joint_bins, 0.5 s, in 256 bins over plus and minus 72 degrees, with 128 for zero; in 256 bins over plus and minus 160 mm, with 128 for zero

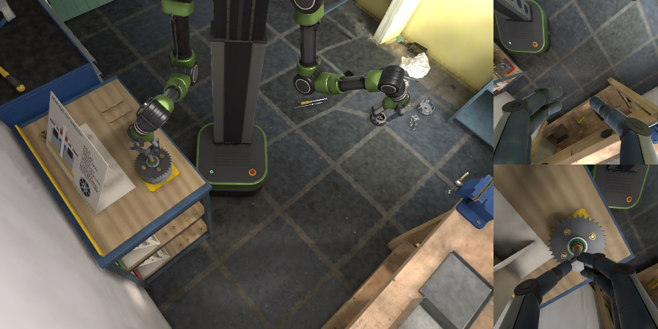R joints 10 -1 121 -38 -100 -124, 436 -353 1056, 1 -1 -100, -17 99 -1, 9, tips 0 -13 145, 12 13 146, -12 13 146. L joints 53 8 125 -22 -97 -155, 308 584 1129, 0 0 -100, 4 100 0, 40, tips 0 29 145, 12 -28 147, -12 -28 146. Torso joints 774. Base. Camera 1049 -57 2176, -44 7 -89, 2 100 7

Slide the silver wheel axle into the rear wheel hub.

128 127 126 128 130 130 0 128 128 128 128 128 128 128 128 128 128 128 128 128 128 128 81 128 128 128 128 128 128 128 128 128 128 128 128 128
